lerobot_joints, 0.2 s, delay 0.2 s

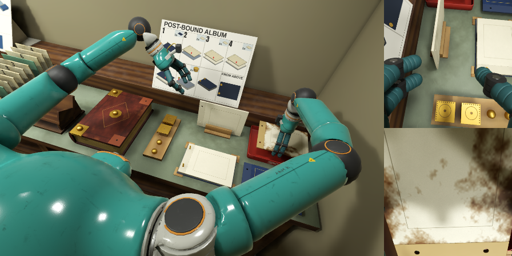R joints 90 74 -86 63 -79 71 8, 584 -478 64, 14 -2 -99, -99 1 -14, 126, tips 0 -79 143, 12 78 143, -12 79 143. L joints 90 31 -38 72 -87 82 -122, 562 -63 238, 4 -66 -75, -100 -4 -2, 59, tips 0 39 146, 12 -37 147, -12 -37 147. Torso joints 466. Base. Camera -59 -245 676, 68 14 -72, 28 -96 7
{"right_j1.pos": 89.6, "right_j2.pos": 74.3, "right_j3.pos": -86.0, "right_j4.pos": 63.4, "right_j5.pos": -78.5, "right_j6.pos": 70.8, "right_j7.pos": 8.1, "right_grip.pos": 100, "right_thumb_x.pos": 0.0, "right_thumb_y.pos": -78.6, "right_thumb_z.pos": 143.2, "right_index_x.pos": 11.5, "right_index_y.pos": 78.5, "right_index_z.pos": 143.1, "right_middle_x.pos": -11.5, "right_middle_y.pos": 78.6, "right_middle_z.pos": 143.0, "left_j1.pos": 90.0, "left_j2.pos": 30.8, "left_j3.pos": -38.1, "left_j4.pos": 71.8, "left_j5.pos": -87.1, "left_j6.pos": 81.8, "left_j7.pos": -122.5, "left_grip.pos": 47, "left_thumb_x.pos": 0.0, "left_thumb_y.pos": 39.3, "left_thumb_z.pos": 145.9, "left_index_x.pos": 11.5, "left_index_y.pos": -37.1, "left_index_z.pos": 146.9, "left_middle_x.pos": -11.5, "left_middle_y.pos": -37.1, "left_middle_z.pos": 146.9, "t1.pos": 466.1, "forward.pos": 0.0, "left.pos": 0.0, "turn_left.pos": 0.0}

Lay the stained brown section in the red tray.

{"right_j1.pos": 89.8, "right_j2.pos": 74.2, "right_j3.pos": -86.1, "right_j4.pos": 63.5, "right_j5.pos": -79.1, "right_j6.pos": 70.6, "right_j7.pos": 8.6, "right_grip.pos": 99, "right_thumb_x.pos": 0.0, "right_thumb_y.pos": -58.7, "right_thumb_z.pos": 149.7, "right_index_x.pos": 11.5, "right_index_y.pos": 63.5, "right_index_z.pos": 148.1, "right_middle_x.pos": -11.5, "right_middle_y.pos": 65.0, "right_middle_z.pos": 147.9, "left_j1.pos": 96.8, "left_j2.pos": 17.5, "left_j3.pos": -43.3, "left_j4.pos": 47.8, "left_j5.pos": -88.8, "left_j6.pos": 80.3, "left_j7.pos": -134.7, "left_grip.pos": 36, "left_thumb_x.pos": 0.0, "left_thumb_y.pos": 30.9, "left_thumb_z.pos": 145.4, "left_index_x.pos": 11.5, "left_index_y.pos": -29.7, "left_index_z.pos": 146.4, "left_middle_x.pos": -11.5, "left_middle_y.pos": -29.7, "left_middle_z.pos": 146.4, "t1.pos": 466.1, "forward.pos": -0.1, "left.pos": 0.0, "turn_left.pos": 0.0}
